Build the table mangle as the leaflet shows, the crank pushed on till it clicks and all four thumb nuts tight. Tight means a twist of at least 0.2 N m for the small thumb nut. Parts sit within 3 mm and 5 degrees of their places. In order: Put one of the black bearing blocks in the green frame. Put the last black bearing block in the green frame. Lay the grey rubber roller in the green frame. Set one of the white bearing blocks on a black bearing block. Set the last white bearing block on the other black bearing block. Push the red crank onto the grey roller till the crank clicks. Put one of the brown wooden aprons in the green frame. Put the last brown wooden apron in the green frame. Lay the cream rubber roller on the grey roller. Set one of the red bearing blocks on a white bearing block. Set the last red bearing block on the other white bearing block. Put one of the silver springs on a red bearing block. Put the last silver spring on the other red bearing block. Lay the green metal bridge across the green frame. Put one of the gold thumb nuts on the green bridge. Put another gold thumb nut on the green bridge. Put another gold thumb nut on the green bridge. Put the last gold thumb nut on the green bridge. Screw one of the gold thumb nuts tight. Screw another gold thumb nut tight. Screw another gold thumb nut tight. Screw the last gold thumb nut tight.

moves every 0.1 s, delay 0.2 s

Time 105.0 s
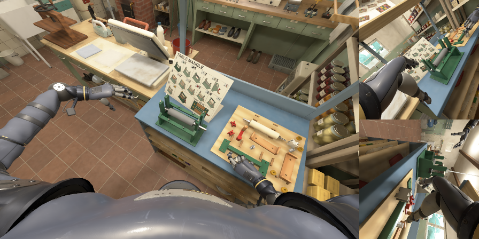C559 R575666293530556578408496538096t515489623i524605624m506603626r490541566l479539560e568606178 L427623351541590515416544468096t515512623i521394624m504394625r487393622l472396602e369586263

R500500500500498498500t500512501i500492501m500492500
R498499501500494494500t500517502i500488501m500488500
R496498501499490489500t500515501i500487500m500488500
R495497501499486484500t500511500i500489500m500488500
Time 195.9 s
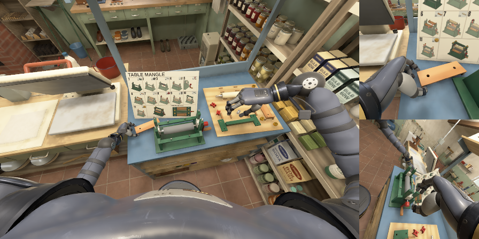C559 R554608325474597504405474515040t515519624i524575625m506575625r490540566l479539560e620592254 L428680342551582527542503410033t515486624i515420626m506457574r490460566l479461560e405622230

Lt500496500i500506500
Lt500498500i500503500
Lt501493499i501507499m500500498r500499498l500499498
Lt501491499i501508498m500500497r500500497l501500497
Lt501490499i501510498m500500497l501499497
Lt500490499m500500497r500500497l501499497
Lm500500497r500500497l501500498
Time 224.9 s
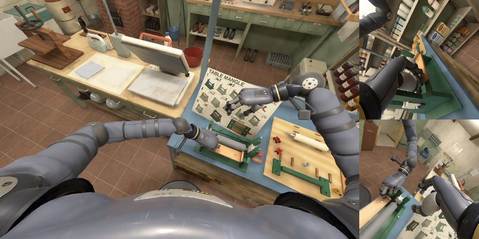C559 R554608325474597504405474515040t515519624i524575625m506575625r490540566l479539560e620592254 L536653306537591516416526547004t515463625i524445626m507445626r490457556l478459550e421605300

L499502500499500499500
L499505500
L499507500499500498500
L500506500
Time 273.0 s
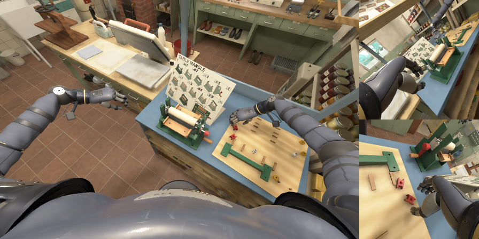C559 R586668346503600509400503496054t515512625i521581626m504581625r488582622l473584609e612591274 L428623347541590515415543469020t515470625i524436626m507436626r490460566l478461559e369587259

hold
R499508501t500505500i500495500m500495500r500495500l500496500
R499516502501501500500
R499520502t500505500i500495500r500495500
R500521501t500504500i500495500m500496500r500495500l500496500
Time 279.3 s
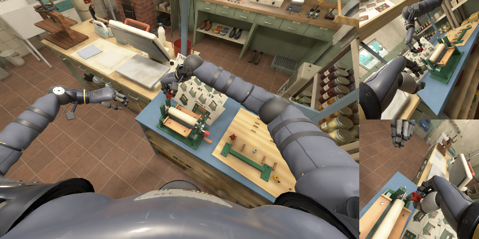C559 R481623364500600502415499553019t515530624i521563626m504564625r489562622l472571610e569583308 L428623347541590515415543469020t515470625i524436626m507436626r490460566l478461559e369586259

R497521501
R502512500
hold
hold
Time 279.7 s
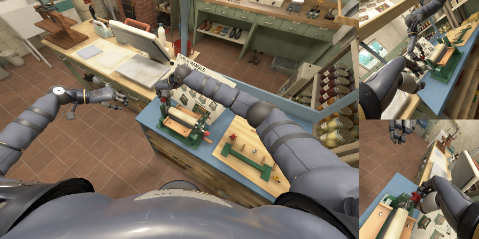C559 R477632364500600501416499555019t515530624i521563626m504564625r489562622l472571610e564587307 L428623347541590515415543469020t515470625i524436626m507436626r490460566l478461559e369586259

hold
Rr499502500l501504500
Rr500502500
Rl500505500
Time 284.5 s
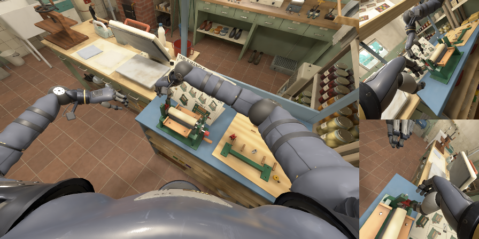C559 R477626364500600502417499555032t515523625i521571625m504570626r488571622l472579610e565585308 L428623347541590515415543469020t515470625i524436626m507436626r490460566l478461559e369587259

Ri500499500e484527487
Re482525486
Re480523485
Re478521485
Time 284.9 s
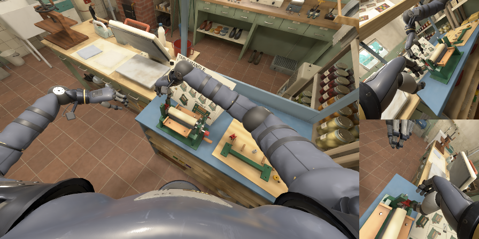C559 R477626364499600501417499555032t515523625i521571625m504570626r488571622l472573610e559595303 L428623347541590515415543469020t515470625i524436626m507436626r490460566l478461559e369586259

Re476519485
Re475517485
Re475514486
R500500500
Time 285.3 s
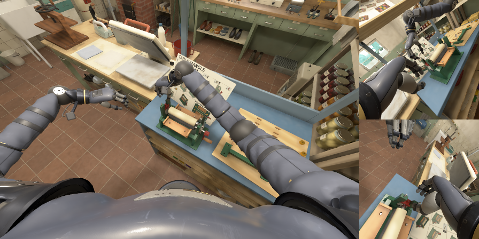C559 R477626364499600501417499555032t515523625i521570625m504570626r488571622l472573610e549604296 L428623347541590515415543469020t515470625i524436626m507436626r490460566l478461559e369587259

hold
hold
R513497496500502500500e515501500
R526494492500503500500e534501501
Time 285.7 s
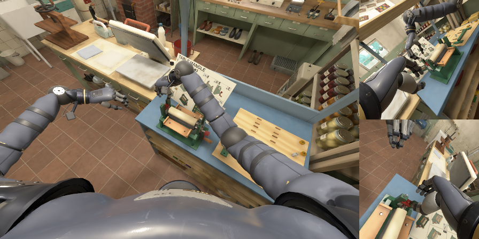C559 R477626364500600502417499555032t515523625i521570625m504570626r488571622l472573610e545605294 L428623347541590515415543469020t515470625i524436626m507436626r490460566l478461559e369587259

R538491488500505500500e549498501
R545489486500507500500e557495499
R549490484500507500500e552499491
R549493483499507501500e543504484
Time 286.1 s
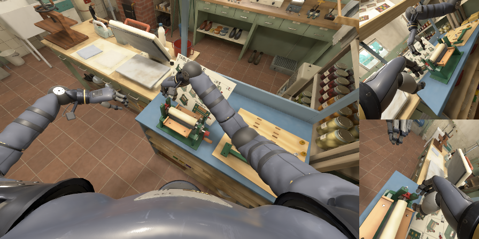C559 R490623360500600502420498561032t515523625i521570625m504570626r488571622l472573610e565605294 L428623347541590515415543469020t515470625i524436626m507436626r490460566l478461559e369587259

R548497484499507501500
R549500484500507500500
R549505484499507500500
R549510485499507500500
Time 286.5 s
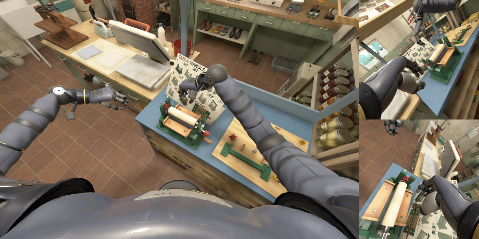C559 R511620353499600503428497569032t515523625i521570625m504570626r488571622l472573610e583607284 L428623347541590515415543469020t515470625i524436626m507436626r490460566l478461559e369586259

R549515485500507500500
R547518485500507500500
R544521486500507500500
R543524486500506500500
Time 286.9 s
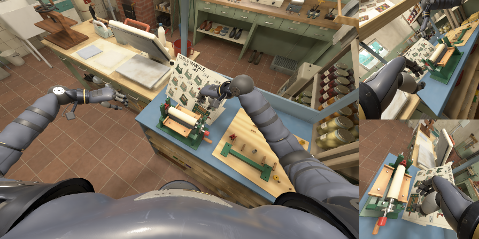C559 R533625346499600503436497577032t515523625i521570625m504570626r488571622l472573610e598608269 L428623347541590515415543469020t515470625i524436626m507436626r490460566l478461559e369586259

R542528486500506500500
R540530487500506500500
R539532488500506500500
R538534489500506500500
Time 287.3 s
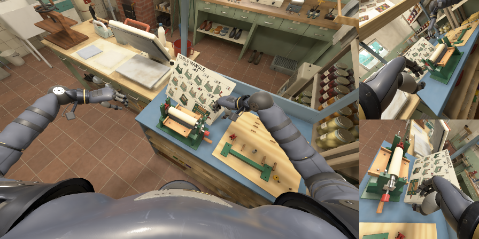C559 R552637340499600503444497583032t515523625i521570625m504570626r488571622l472573610e609606251 L428623347541590515415543469020t515470625i524436626m507436626r490460566l478461559e369586259

R536535489500505500500e509495471
R536535488500505500500e506496474
R535535489500505500500
R531534490500505500500
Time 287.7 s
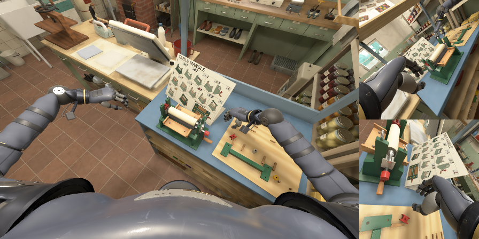C559 R568652334499600503451496587032t515523625i521570625m504570626r488571622l472573610e614604238 L428623347541590515415543469020t515470625i524436626m507436626r490460566l478461559e369587259

R520529494
R508522497500501500500
R501512499
hold
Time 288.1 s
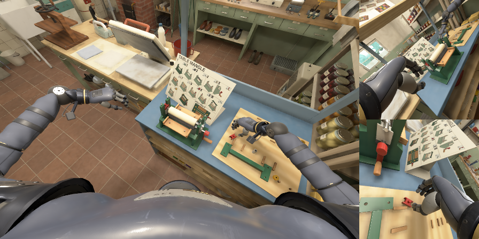C559 R579666331499600503456496590032t515523625i521570625m504570626r488571622l472573610e614604234 L428623347541590515415543469020t515470625i524436626m507436626r490460566l478461559e369587259

R500500500
hold
R500502500
R499510500
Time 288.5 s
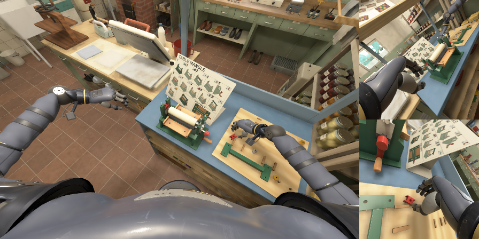C559 R580668331499600503456496590032t515523625i521570625m504570626r488571622l472573610e614604233 L428623347541590515415543469020t515470625i524436626m507436626r490460566l478461559e369587259

R499518500500501500500
R499521500
R499519500
R498513503
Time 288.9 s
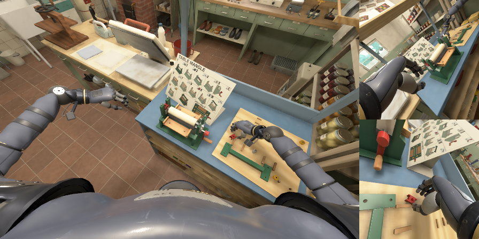C559 R579673331499600503457496590032t515523625i521570625m504570626r488571622l472573610e611606234 L428623347541590515415543469020t515470625i524436626m507436626r490460566l478461559e369586259

R497507505
R496502507
R496501508
R497503507
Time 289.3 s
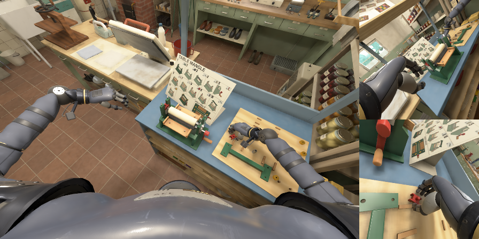C559 R578678332499600503457496590032t515523625i521570625m504570626r488571622l472573610e609609236 L428623347541590515415543469020t515470625i524436626m507436626r490460566l478461559e369587259

R498504505
R499503503
hold
hold
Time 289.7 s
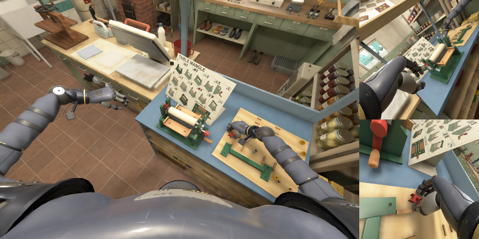C559 R577679335499600503457496590032t515523625i521570625m504570626r488571622l472573610e607610238 L428623346541590515415543469020t515470625i524436626m507436626r490460566l478461559e369586259

hold
Rt500506500i500495500m500494500r500495500l500496500
hold
Ri500495500m500494500r500495500l500495500
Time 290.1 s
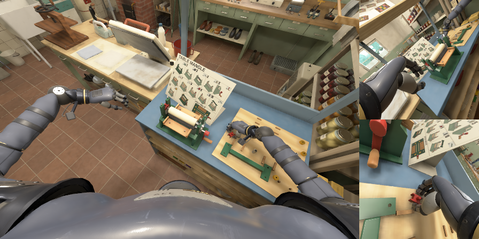C559 R577679335499600503457496590030t515524625i521569625m504569626r488570622l472572610e607610238 L428623347541590515415543469020t515470625i524436626m507436626r490460566l478461559e369587259

Rt500505500i500495500m500494500r500495500l500495500
Rt500500499i500495500m500499500r500495500l500494500
Ri500495500r500495500l500494500
R500496499t500506498i499499499m501498498r500494500l500494500
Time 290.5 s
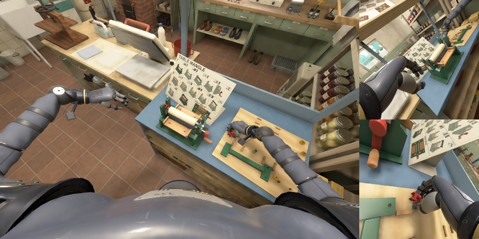C559 R577679335499600504457496590020t515528625i521563626m503563626r488563622l472565610e607610238 L428623347541590515415543469020t515470625i524436626m507436626r490460566l478461559e369587259

R500488500t501512498i499498499m501496499
R500480500t501515497i499496498m500496499
R500476500t501512497i500494498
R500481500i500493498m500494498
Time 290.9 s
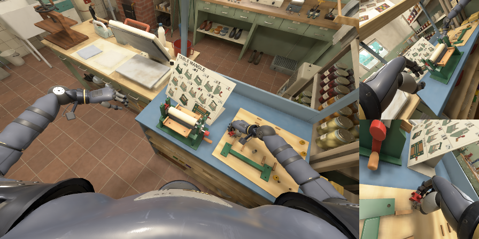C559 R577676335499600503457496590019t515529624i521564626m504564626r488558622l472560610e608609238 L428623347541590515415543469020t515470625i524436626m507436626r490460566l478461559e369587259

R500491500
hold
hold
hold
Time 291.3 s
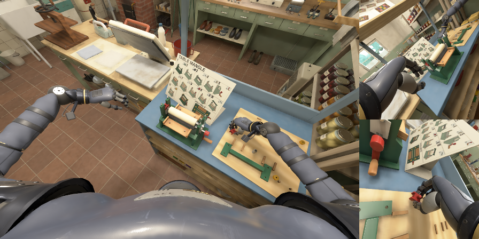C559 R577669335499600503457496590018t515530624i521563625m504563626r488557622l472559610e611607237 L428623347541590515415543469020t515470625i524436626m507436626r490460566l478461559e369587259

Rr501503500l500503500
Rl500505501
hold
Rr500502500l500505501
Rr500502500l500505500
Rr500502500l500505500
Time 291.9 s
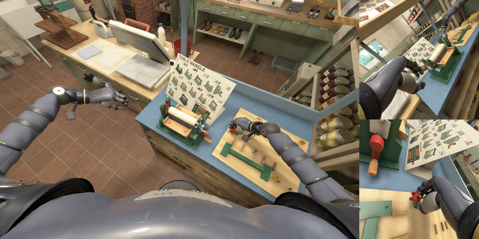C559 R577669335499600503457496590018t515530624i521563625m504563626r489560622l472564611e611607237 L428623347541590515415543469020t515470625i524436626m507436626r490460566l478461559e369587259

Rr500502500l500505500
hold
hold
R492489499500497500500
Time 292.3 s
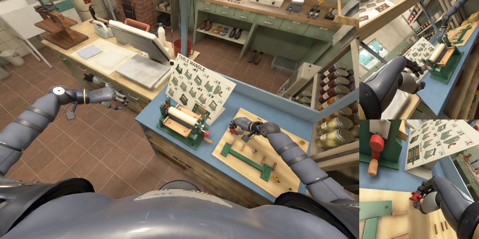C559 R577669335499600503457496590018t515530624i521563625m504563626r488563622l472570611e611607237 L428623347541590515415543469020t515470625i524436626m507436626r490460566l478461559e369587259

R483477499500495500500
R476467499500493500500
R471461499500491500500
R469457499500490500500
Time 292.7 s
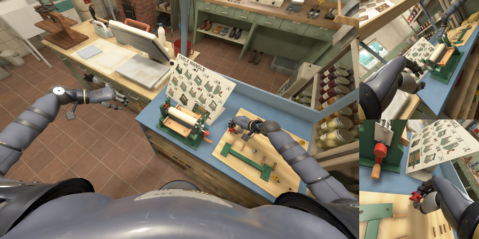C559 R573664335498600504453496588018t515530624i521563625m504563626r488563622l472571611e612606238 L428623347541590515415543469020t515470625i524436626m507436626r490460566l478461559e369587259

R469457498500489500500
R469458498500489501500
R468459499500490501500
R466460499500490500500
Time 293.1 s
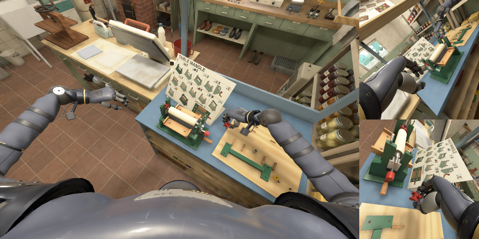C559 R560646334498600504441496580018t515530624i521563625m504563626r488563622l472571611e613604244 L428623347541590515415543469020t515470625i524436626m507436626r490460566l478461559e369587259

R464463498501488500500
R458471498501486501500
R454483498500485501500e476510532
R458499499500486500500e475512524
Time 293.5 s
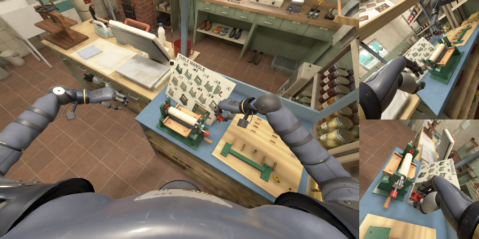C559 R543627334497600505426495567018t515530624i521563625m504563626r488563622l472571611e609604259 L428623347541590515415543469020t515470625i524436626m507436626r490460566l478461559e369587259

R466511499500489501500
R481517499500494501500
R495517499
R501510499
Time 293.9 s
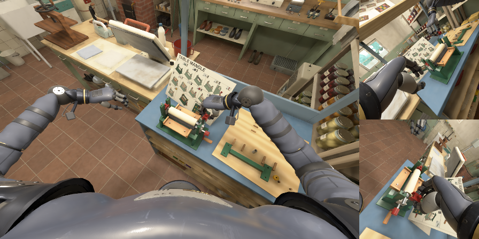C559 R526628333496600504415494552018t515530624i521563625m504563626r488563622l472571611e601608266 L428623346541590515415543469020t515470625i524436626m507436626r490460566l478461559e369586259

hold
hold
R500500500
hold
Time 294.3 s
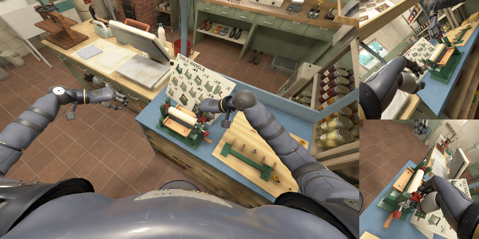C559 R525631333496600504415494552018t515530624i521563625m504563626r488563622l472571611e600609265 L428623347541590515415543469020t515470625i524436626m507436626r490460566l478461559e369587259

R500502499501501501500
R501505499
R501506499
R500505500501500500500
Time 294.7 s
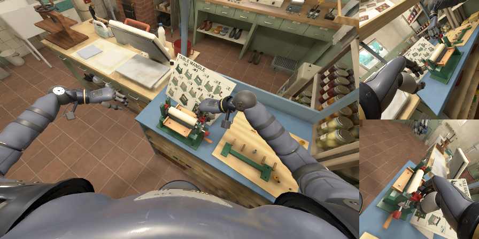C559 R525632333495600505415493552018t515530624i521563625m504563626r488563622l472571611e600609264 L428623347541590515415543469020t515470625i524436626m507436626r490460566l478461559e369587259

R499505500
R500505500
R500503500
hold
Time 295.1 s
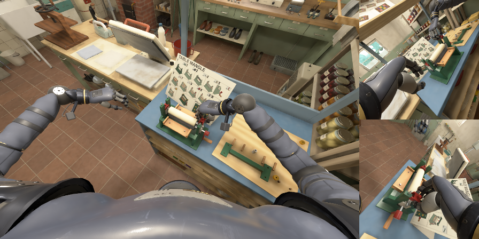C559 R525634333495600506415493552018t515530624i521563625m504563626r488563622l472571611e600610263 L428623347541590515415543469020t515470625i524436626m507436626r490460566l478461559e369587259

hold
R500507500
R500513500
R500516500499500499500
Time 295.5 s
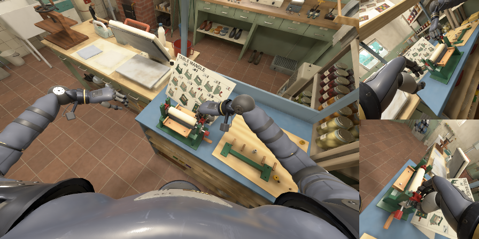C559 R525635333495600506415492552018t515530624i521563625m504563626r488563622l472571611e600610262 L428623347541590515415543469020t515470625i524436626m507436626r490460566l478461559e369587259

R500515500
R500512500
R500509500
R500505500
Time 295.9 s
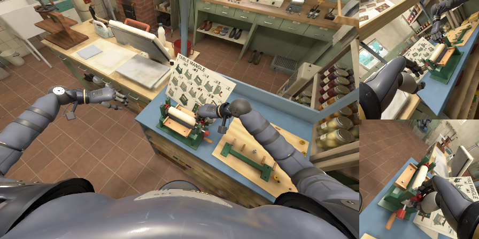C559 R525642333496600505415494552018t515530624i521563625m504563626r488563622l472571611e599611261 L428623347541590515415543469020t515470625i524436626m507436626r490460566l478461559e369587259

hold
Ri500495499r500502499l500505500
hold
R500500500500499500500t500508498i500496499m500496499r500502500l500503500
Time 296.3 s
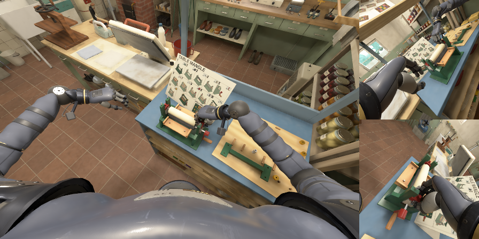C559 R525644333496600505415494552018t515530624i521563625m504563626r488563622l472571611e599612261 L428623347541590515415543469020t515470625i524436626m507436626r490460566l478461559e369587259

R500499500t500503500i500499500m500499500r500499501l500498500
Rt500499500i500501500m500501500r500499501l500497500
R500499500t500498500i500502500m500502500r500501500l500499500
R500498500t500497500i500503500m500503500r500503500l500502500
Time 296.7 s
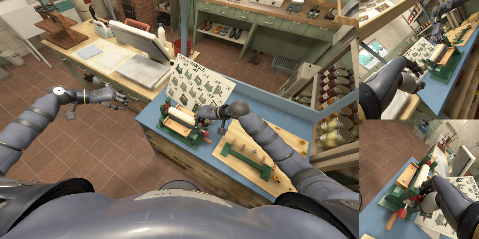C559 R525644333496600505415494552019t515529624i521564626m504563626r488565622l472575611e599612261 L428623347541590515415543469020t515470625i524436626m507436626r490460566l478461559e369587259

R500494500t500496500i500504500m500505500r500505500l500504500
R500488500t500496500i500504500m500506500r500505500l500505500
R500477499t500498500m500504499l501503499
R500469499r499502500
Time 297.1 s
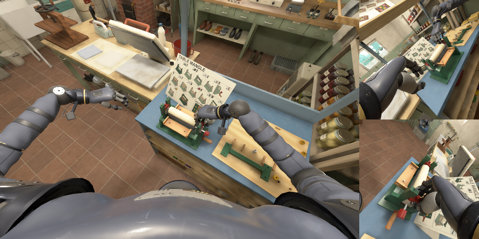C559 R525642333496600505415494552027t515525624i521568626m504568626r488568622l472576611e600611262 L428623347541590515415543469020t515470625i524436626m507436626r490460566l478461559e369587259

R500468500m500500499l500500499
R500472500l500497499
R500484500l500495499
R500495500l500495500
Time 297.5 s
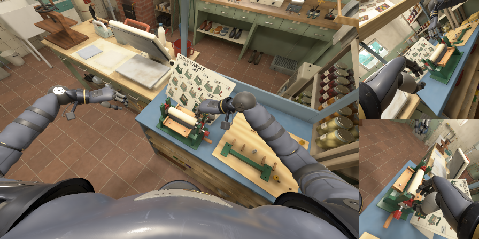C559 R525629333496600505415494552031t515524624i521569626m504570625r488570622l472578610e601608266 L428623347541590515415543469020t515470625i524436626m507436626r490460566l478461559e369587259

hold
Rl500499500
Ri500501500
Rt500496501i500506501m500502501r500499499
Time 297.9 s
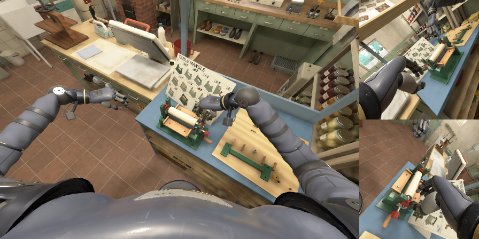C559 R525626333496600505415494552031t515524624i521569626m504570625r487570622l472572609e601607267 L428623347541590515415543469020t515470625i524436626m507436626r490460566l478461559e369587259

Rt500485502i501517502m501511502r501487493l501495499
Rt500473501i502527501m501524502r502473476l504479490
Rt500469498i502526499m502531500r502471456l507466469
Rt500478496i502519496m502525498r502483457l506472458
Ri501510497r501496470l503488465
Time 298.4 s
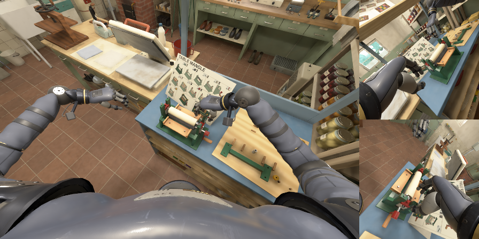C559 R525626333496600505415494552070t515504627i523592628m505587628r488549606l475558604e601607267 L428623347541590515415543469020t515470625i524436626m507436626r490460566l478461559e369587259

Rr500501487
Rt500498500r500501496l500502492
Rr500500498
R505500499500504500500t500515502i500491501m500492500r500500499l500501497
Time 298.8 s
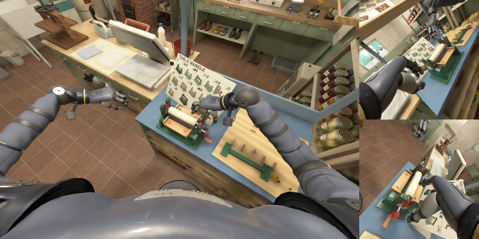C559 R525626333496600505415494552096t515489623i524604625m506606625r490540568l479538564e601607267 L428623347541590515415543469020t515470625i524436626m507436626r490460566l478461559e369587259

R514499496499510500500t500517502i500487501m500488500
R525499491499516500500t500515501i500488500m500488500l500500499
R535499488499523500500t500510499i500490499m500488500e518499467
R541500486499527500500t500510500i500489500m500488500e518498461
